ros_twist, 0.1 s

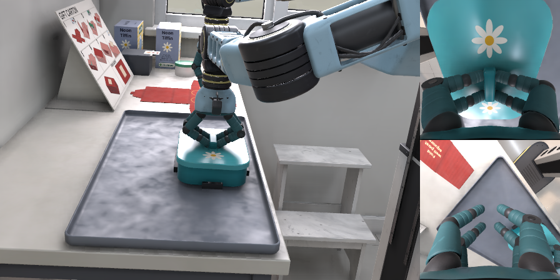R 380 -274 125, 0 0 -100, -70 71 0, 19, tips 18 -16 130, 19 19 131, -19 15 131, -19 -16 131. L 385 -24 47, 0 1 -100, 100 -3 0, 10, tips 19 12 108, 19 -14 108, -19 -13 108, -19 13 108. Base. Camera 447 909 422, -6 -93 -36, -100 4 6

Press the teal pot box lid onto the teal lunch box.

right_twist: {linear: {x: 0.000, y: 0.000, z: 0.000}, angular: {x: 0.00, y: 0.00, z: 0.00}}
right_gripper: {position: 0.019}
right_thumb: {thumb_x: 0.000, thumb_y: 0.000, thumb_z: 0.000}
right_index: {index_x: 0.000, index_y: 0.000, index_z: 0.000}
right_middle: {middle_x: 0.000, middle_y: 0.000, middle_z: 0.000}
right_ring: {ring_x: 0.000, ring_y: 0.000, ring_z: 0.000}
left_twist: {linear: {x: 0.000, y: 0.001, z: 0.006}, angular: {x: 0.00, y: 0.00, z: 0.00}}
left_gripper: {position: 0.000}
left_thumb: {thumb_x: 0.000, thumb_y: 0.000, thumb_z: 0.000}
left_index: {index_x: 0.000, index_y: 0.000, index_z: 0.000}
left_middle: {middle_x: 0.000, middle_y: 0.000, middle_z: 0.000}
left_ring: {ring_x: 0.000, ring_y: 0.000, ring_z: 0.000}
cmd_vel: {linear: {x: 0.000, y: 0.000}, angular: {z: 0.00}}
